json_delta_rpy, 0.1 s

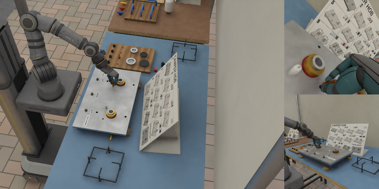R 413 33 69, 4 -8 -100, 94 -33 6, 1, tips 13 29 105, 14 47 106, 6 38 53. Base. Camera 713 -1008 1229, -9 65 -76, 98 17 3

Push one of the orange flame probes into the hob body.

{"arm": {"position": {"x": -0.5, "y": -0.7, "z": -0.9}, "grip": 0.00}}
